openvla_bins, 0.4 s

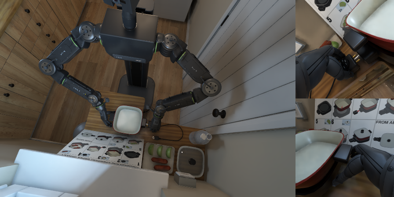R -234 141 962, 61 34 72, -16 94 -30, 81, tips 13 -11 103, 18 84 106, 3 89 105, -10 90 102, -24 88 86. L 33 188 970, -8 29 95, 21 -93 30, 39, tips 15 -11 105, 18 -63 105, 3 -63 105, -11 -63 102, -24 -58 92. Base. Camera 1007, 6 -30 -95

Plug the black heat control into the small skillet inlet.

128 128 128 128 128 128 255 128 128 128 128 128 128 128 128 128 128 128 128 128 128 128 126 128 128 128 127 128 78 128 128 128 128 128 128 128 128 128 128 128 128 128 128 128 128 128 128
